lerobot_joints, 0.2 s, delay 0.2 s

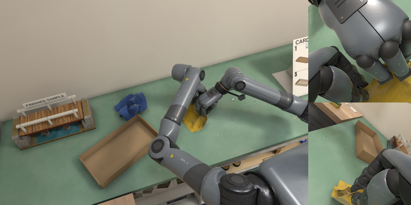R joints 41 30 -36 106 78 -72 -32, 520 44 86, 1 18 -98, 0 98 18, 0, tips 14 34 124, 24 48 124, 6 51 125, -13 48 121. L joints 59 34 -45 85 82 -83 -38, 604 45 86, 0 18 -98, 0 98 18, 0, tips 16 -35 125, 24 -51 125, 6 -52 125, -13 -48 122. Torso joints 653. Camera -50 464 1027, 60 -19 -77, -38 -92 -7
{"right_j1.pos": 40.8, "right_j2.pos": 30.3, "right_j3.pos": -36.5, "right_j4.pos": 105.6, "right_j5.pos": 77.6, "right_j6.pos": -72.4, "right_j7.pos": -31.9, "right_grip.pos": 0, "right_thumb_x.pos": 14.2, "right_thumb_y.pos": 34.1, "right_thumb_z.pos": 123.7, "right_index_x.pos": 23.5, "right_index_y.pos": 47.9, "right_index_z.pos": 124.1, "right_middle_x.pos": 5.6, "right_middle_y.pos": 51.1, "right_middle_z.pos": 125.1, "right_ring_x.pos": -12.6, "right_ring_y.pos": 47.9, "right_ring_z.pos": 120.7, "left_j1.pos": 59.1, "left_j2.pos": 34.4, "left_j3.pos": -45.1, "left_j4.pos": 84.8, "left_j5.pos": 82.1, "left_j6.pos": -83.1, "left_j7.pos": -38.2, "left_grip.pos": 0, "left_thumb_x.pos": 16.2, "left_thumb_y.pos": -35.5, "left_thumb_z.pos": 124.6, "left_index_x.pos": 23.8, "left_index_y.pos": -50.9, "left_index_z.pos": 125.1, "left_middle_x.pos": 5.6, "left_middle_y.pos": -51.9, "left_middle_z.pos": 125.2, "left_ring_x.pos": -12.7, "left_ring_y.pos": -48.4, "left_ring_z.pos": 121.5, "t1.pos": 653.4}

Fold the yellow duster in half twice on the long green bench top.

{"right_j1.pos": 30.9, "right_j2.pos": 33.8, "right_j3.pos": -30.2, "right_j4.pos": 105.0, "right_j5.pos": 85.6, "right_j6.pos": -68.9, "right_j7.pos": -45.1, "right_grip.pos": 0, "right_thumb_x.pos": 18.0, "right_thumb_y.pos": 52.3, "right_thumb_z.pos": 117.8, "right_index_x.pos": 22.6, "right_index_y.pos": 40.9, "right_index_z.pos": 121.2, "right_middle_x.pos": 5.6, "right_middle_y.pos": 44.8, "right_middle_z.pos": 122.2, "right_ring_x.pos": -12.2, "right_ring_y.pos": 47.9, "right_ring_z.pos": 121.0, "left_j1.pos": 63.8, "left_j2.pos": 24.9, "left_j3.pos": -53.3, "left_j4.pos": 76.6, "left_j5.pos": 75.1, "left_j6.pos": -82.6, "left_j7.pos": -34.2, "left_grip.pos": 0, "left_thumb_x.pos": 18.4, "left_thumb_y.pos": -55.6, "left_thumb_z.pos": 117.8, "left_index_x.pos": 23.1, "left_index_y.pos": -39.4, "left_index_z.pos": 121.1, "left_middle_x.pos": 5.6, "left_middle_y.pos": -45.7, "left_middle_z.pos": 122.7, "left_ring_x.pos": -12.2, "left_ring_y.pos": -47.9, "left_ring_z.pos": 121.3, "t1.pos": 653.4}
